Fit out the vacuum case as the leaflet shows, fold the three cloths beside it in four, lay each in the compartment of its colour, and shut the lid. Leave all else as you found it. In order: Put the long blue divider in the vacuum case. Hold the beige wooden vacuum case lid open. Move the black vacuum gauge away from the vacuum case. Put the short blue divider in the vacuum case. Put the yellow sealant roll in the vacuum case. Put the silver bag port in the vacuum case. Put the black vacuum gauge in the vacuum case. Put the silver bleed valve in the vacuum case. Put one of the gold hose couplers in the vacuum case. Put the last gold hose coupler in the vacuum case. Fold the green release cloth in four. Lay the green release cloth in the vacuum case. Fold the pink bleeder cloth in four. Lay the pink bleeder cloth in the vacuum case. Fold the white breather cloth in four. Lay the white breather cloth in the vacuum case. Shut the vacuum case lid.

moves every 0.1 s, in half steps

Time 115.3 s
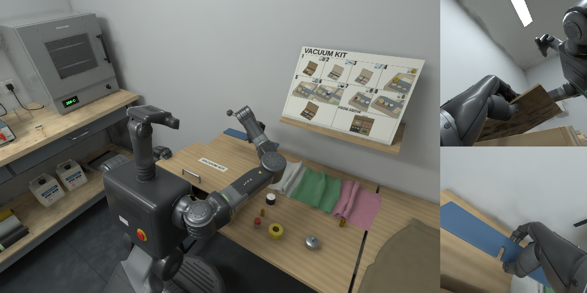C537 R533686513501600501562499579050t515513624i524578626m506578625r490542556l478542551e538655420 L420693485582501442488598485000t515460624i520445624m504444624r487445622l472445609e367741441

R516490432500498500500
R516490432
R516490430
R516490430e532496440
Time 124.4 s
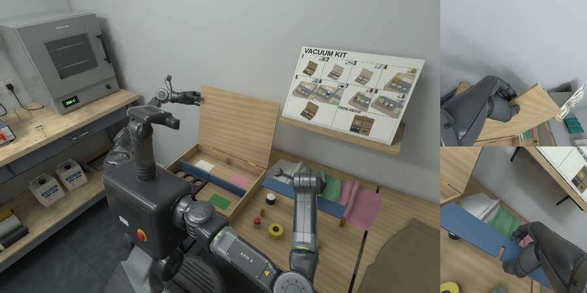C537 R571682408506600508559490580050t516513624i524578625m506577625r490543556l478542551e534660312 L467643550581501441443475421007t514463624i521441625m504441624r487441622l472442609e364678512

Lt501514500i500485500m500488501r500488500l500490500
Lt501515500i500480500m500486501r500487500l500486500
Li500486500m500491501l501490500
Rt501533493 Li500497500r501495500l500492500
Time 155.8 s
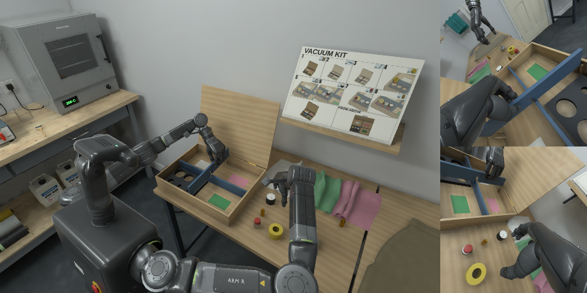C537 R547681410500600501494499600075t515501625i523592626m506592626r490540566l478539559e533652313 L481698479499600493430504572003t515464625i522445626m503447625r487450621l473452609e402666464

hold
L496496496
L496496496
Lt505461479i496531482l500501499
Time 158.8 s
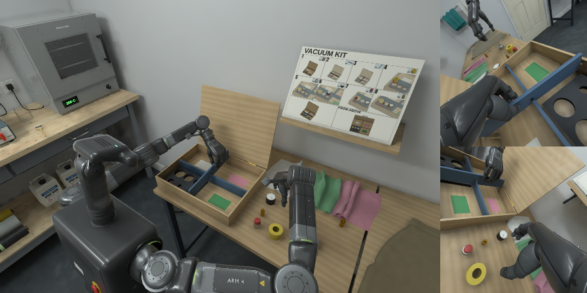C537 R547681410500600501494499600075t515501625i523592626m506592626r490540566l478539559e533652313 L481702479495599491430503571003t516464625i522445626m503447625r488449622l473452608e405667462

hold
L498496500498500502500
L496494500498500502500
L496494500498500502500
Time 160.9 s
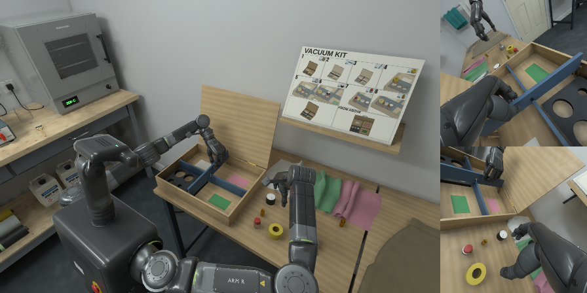C537 R547681410500600501494499600075t515501625i523592626m506592626r490540566l478539559e533652313 L480701479494599488429504570003t516464625i522446626m503447625r488449622l473452608e406665462

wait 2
L496500498
Lt504461480i496532482m501505498r500503499
L496500498498500500500
L498500498
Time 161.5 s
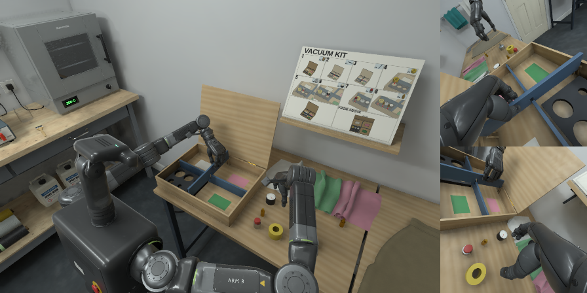C537 R547681410500600501494499600075t515501625i523592626m506592626r490540566l478539559e533652313 L480701479494599487429504570003t515464625i522446626m504447625r488449622l473452608e407665461

L498500498
L496500498r501504498l501501500
L496500498500500502500
hold
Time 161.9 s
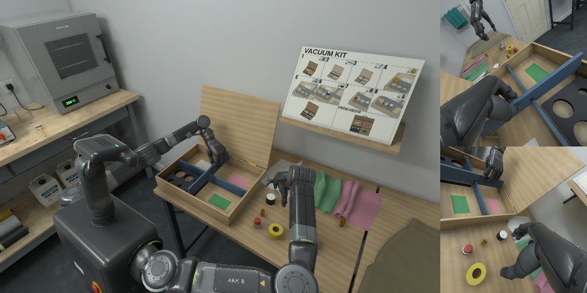C537 R547681410500600501494499600075t515501625i523592626m506592626r490540566l478539559e533652313 L480702479493599487429504570003t515464625i522446626m504447625r488449622l473452608e407665461

hold
hold
L496498498
L496502498
L498504498498500502500
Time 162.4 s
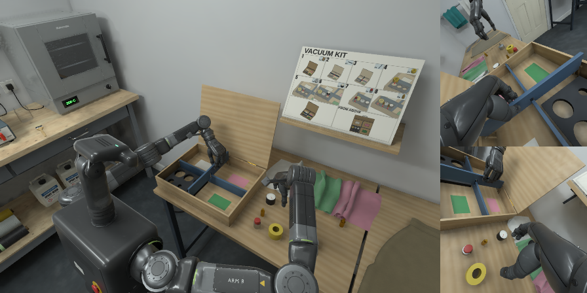C537 R547681410500600501494499600075t515501625i523592626m506592626r490540566l478539559e533652313 L481702479493599487429504570003t515464625i522446626m504447625r488449622l473452609e408665461

L498504498
L498502498500500504500
L498502498
L498502498
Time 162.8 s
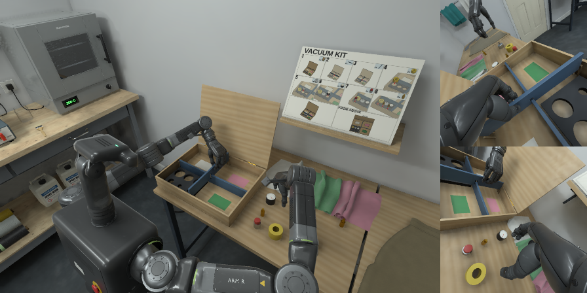C537 R547681410500600501494499600075t515501625i523592626m506592626r490540566l478539559e533652313 L481704479490599486429503570003t515464625i522446626m504447625r488449622l473452609e411664459

L496506498
L496508498
L496508498
L496508496
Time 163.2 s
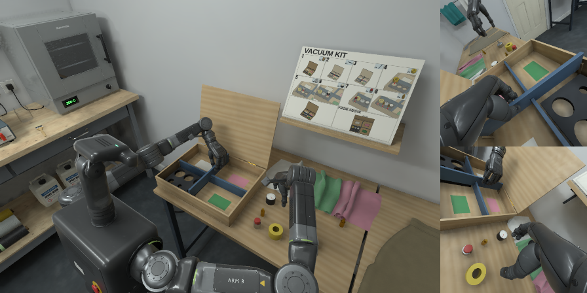C537 R547681410500600501494499600075t515501625i523592626m506592626r490540566l478539559e533652313 L481706479490599486429503570003t515464625i522446626m504447625r488449622l473452609e411665458

L496508496r500503499l502501499
L496506498
L496506498
L496508498
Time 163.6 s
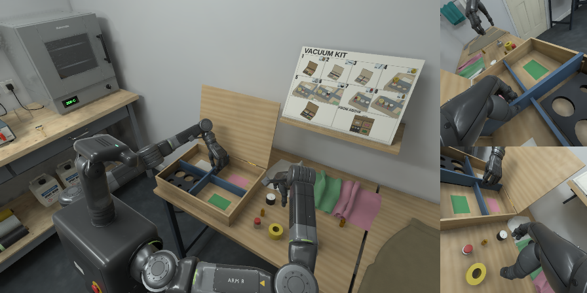C537 R547681410500600501494499600075t515501625i523592626m506592626r490540566l478539559e533652313 L481708479490599487429503570003t515464625i522446626m504447625r488449622l474452608e411666458

L496508498r501505498
L496508498
L496508496
L496508496
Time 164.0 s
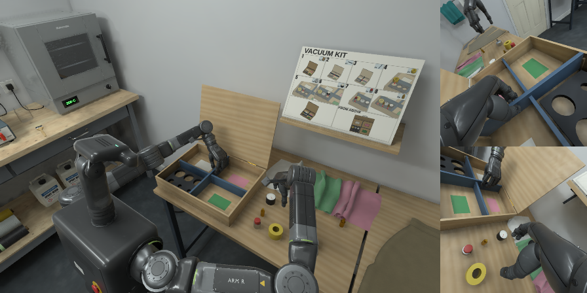C537 R547681410500600501494499600075t515501625i523592626m506592626r490540566l478539559e533652313 L481710479490599486429503570003t515464625i522446626m504447625r488450622l474452608e411667458

L496506498
L496506498
L496508498
L496508498
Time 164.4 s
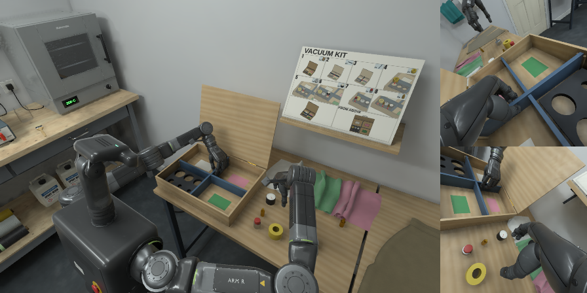C537 R547681410500600501494499600075t515501625i523592626m506592626r490540566l478539559e533652313 L481712479490599486429503570003t515464625i522446626m504447625r488450622l474452608e411668458

L496508498
L496512498i497531482l500501500
L496516498
L496498500
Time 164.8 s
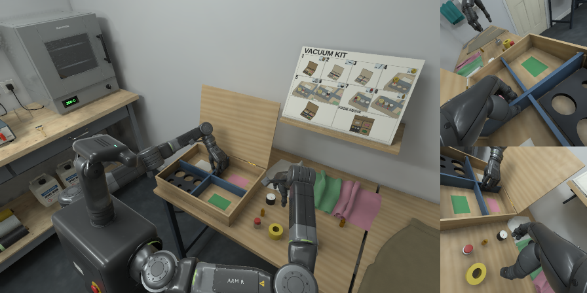C537 R547680410500600501494499600075t515501625i523592626m506592626r490540566l478539559e533652313 L481712479491599487429503570003t515464625i521446626m504447625r488450622l473452608e411668458

L496498500
hold
hold
hold
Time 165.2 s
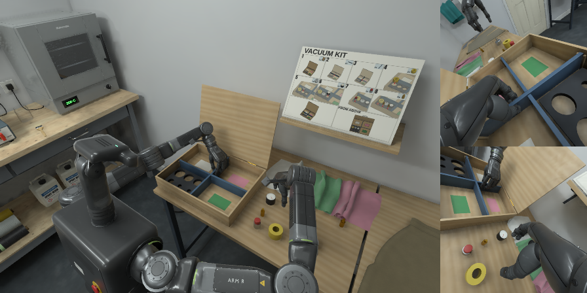C537 R547681410500600501494499600075t515501625i523592626m506592626r490540566l478539559e533652313 L481712479490599487429503570003t515464625i521446626m504447625r488450622l473452608e412668458

hold
L496500498t503469487i498524488m500503499r500503499l500501500
Lt501489497i499509497m500501500r500501500l500501500
Lt500501500i500499500m500499500r500499500l500499500
Lt500501500i500499500r500498500l499498500
L496500498t500501500i500498500m500498500r500498500l500498500
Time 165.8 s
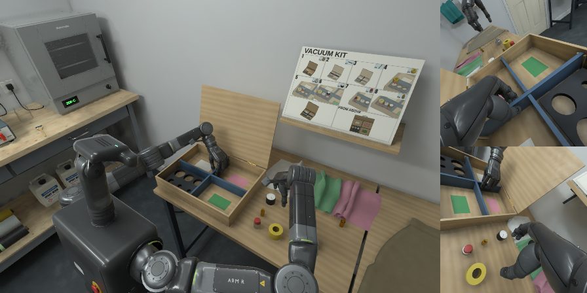C537 R547681410500600501494499600075t515501625i523592626m506592626r490540566l478539559e533652313 L481712479490599487429503570007t515467625i521444627m504446625r488449622l473451608e411668458

Lt500501500i500498500m500497500r500497500l500497500
Lt500504500i500493500m500494500r500493500l500494500
Lt500509499i500488499m500489500r500486500l499482501
Lt500510499i500487499m500487500r500483500l499483501
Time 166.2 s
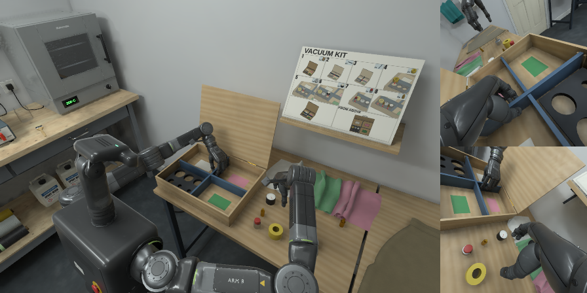C537 R547681410500600501494499600075t515501625i523592626m506592626r490540566l478539559e533652313 L481713479490599486429503570017t515470625i521438626m504440625r488442622l472444609e411668458

Lt500506499i500492499r500488499
Ll501492500
hold
hold
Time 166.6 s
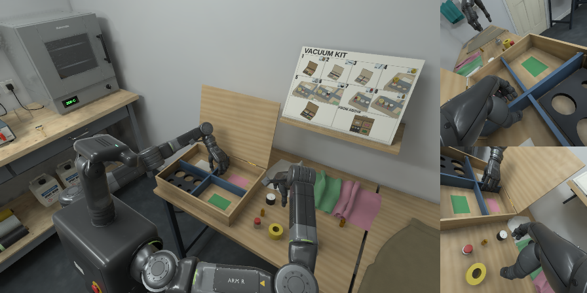C537 R547681410500600501494499600075t515501625i523592626m506592626r490540566l478539559e533652313 L481713479490599486429503570031t515476624i521430625m504430625r488430621l473429609e411668458

hold
L496494498
L496478498
L496460496
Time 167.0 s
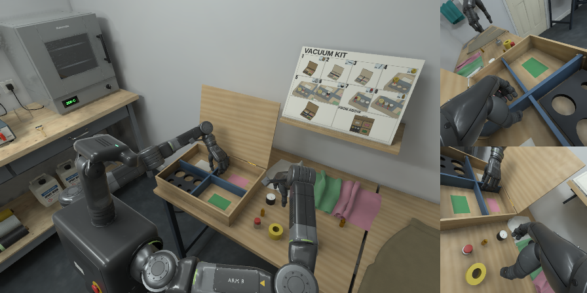C537 R547681410500600501494499600075t515501625i523592626m506592626r490540566l478539559e533652313 L481710479490599486429503570032t515477624i521430625m504430625r488430621l473428609e411668458

L496450496
L496450498
L496450498
L494450500
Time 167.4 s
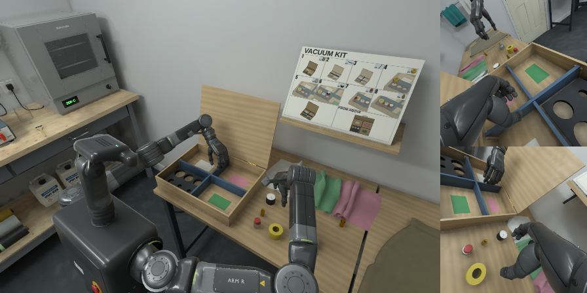C537 R547681410500600501494499600075t515501625i523592626m506592626r490540566l478539559e533652313 L481700479490599486429503570032t515477624i521430625m504430625r488430621l473428609e412662458

L472460516500494502500
L450468534502486502500
L436476546502482500500
L438476546502482498500
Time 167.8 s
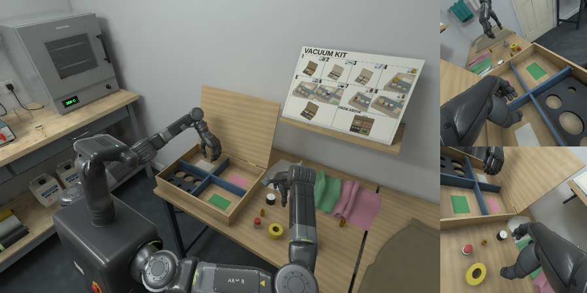C537 R547681410500600501494499600075t515501625i523592626m506592626r490540566l478539559e533652313 L472694487491599487422501563032t515477624i521430625m504430625r488430621l473428609e403662464

L442474542502482500500e444496528
L442474542502482502500
L440474544502482500500
L438476546502482500500
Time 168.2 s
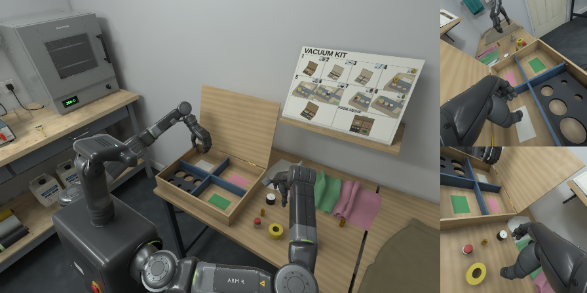C537 R547681410500600501494499600075t515501625i523592626m506592626r490540566l478539559e533652313 L462689495492599487416500554032t515477624i521430625m504430625r488430621l473428609e391662470

L438476546502482500500
L440474546502482500500
L436480548502480500500
L434486550500478502500
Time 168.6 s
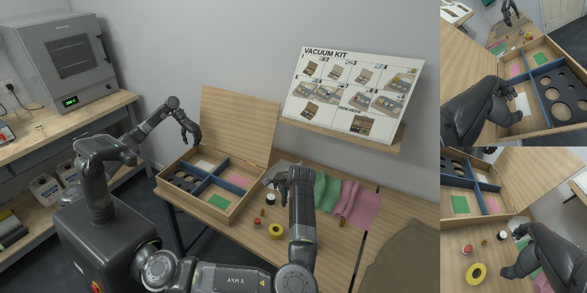C537 R547681410500600501494499600075t515501625i523592626m506592626r490540566l478539559e533652313 L450685505494599488409499542032t515477624i521430625m504430625r488430621l473428609e381661473

L432492550498476502500
L430492552498476500500
L432492550498476500500e462486506
L434490550498476500500
